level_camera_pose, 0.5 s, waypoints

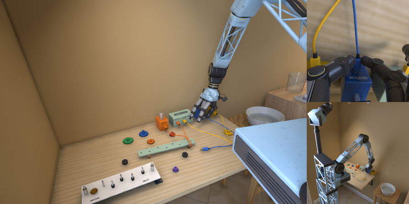R 288 561 936, -17 98 -8, -84 -19 -50, 8, tips 0 -16 175, 30 94 176, 0 15 178, -30 95 177. Camera 610, -3 43 90, 100 7 0
R572640484483598492416481450008t500500500i500500500m500500500r500500500

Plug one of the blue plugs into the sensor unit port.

R570640485480598496416480450000t500524489m500463479
